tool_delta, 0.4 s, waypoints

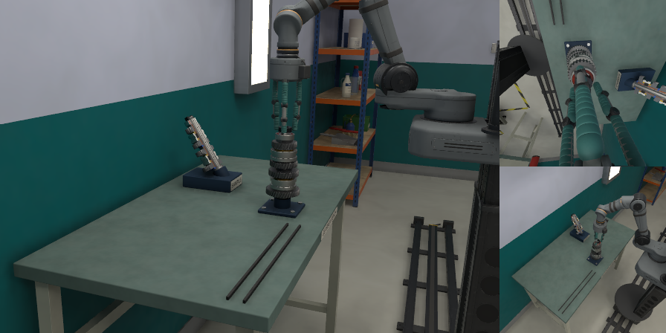R 110 254 1463, 1 100 0, -94 1 -34, 47. Base. Camera 516, 1 25 97, 100 -2 0

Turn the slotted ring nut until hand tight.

R500499500500500499481 B500500500
